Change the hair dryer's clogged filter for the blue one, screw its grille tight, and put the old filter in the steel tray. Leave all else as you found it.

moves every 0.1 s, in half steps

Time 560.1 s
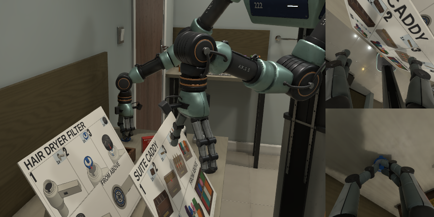C516 R460639612505600506564501423002t500490646i512509647m488510647e531537609 L519581439497600495453503588126t500575645i512426647m488426647e587543473

Rt500503499i500498499m500498499
Rt500506497i500496498m500496498
hold
Rt500507497i500495498m500495498
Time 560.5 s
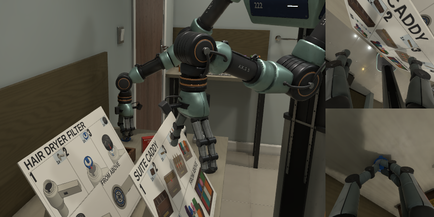C516 R460639612505600506564501423001t500491646i512508647m488509647e531537609 L519581439497600495453503588126t500575645i512426647m488426647e587543473

hold
R503494499
R502490501
R502484501
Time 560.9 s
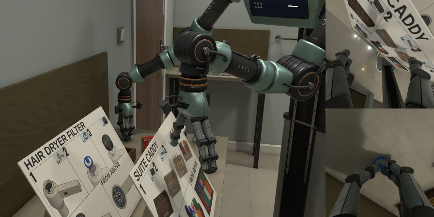C516 R460638612505600506564501423000t500491646i512508647m488509647e531537609 L519581439497600495453503588126t500575645i512426647m488426647e587543473

R502476501
R503470499
R503470499
R505480498
